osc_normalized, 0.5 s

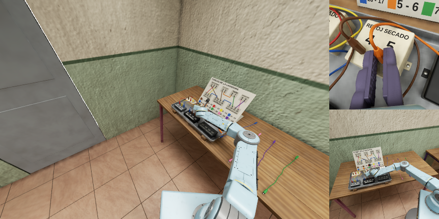R 831 -117 100, 85 -32 -43, -35 -94 0, 9. Base. Camera 26 190 744, 76 5 -65, 6 -100 0

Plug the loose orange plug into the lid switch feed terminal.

[-0.029, -0.002, -0.006, -0.008, -0.004, 0.004, 0.34, 0.000, 0.000, 0.000]
